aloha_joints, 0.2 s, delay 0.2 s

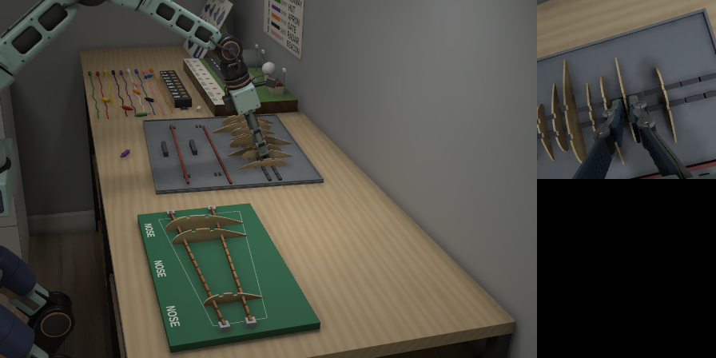R joints -15 45 -10 78 5 38 9, 710 88 891, 34 -1 -94, -5 -100 -1, 11. Torso joints 305. Base. Camera 250 -1455 1537, 27 87 -42, 96 -28 3
[-0.258, 0.785, -0.167, 1.355, 0.085, 0.667, 0.158, 0.08, 0.305, 0.000, 0.000, 0.000]

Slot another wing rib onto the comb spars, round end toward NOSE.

[-0.258, 0.785, -0.167, 1.355, 0.085, 0.668, 0.158, 0.00, 0.305, 0.000, 0.000, 0.000]
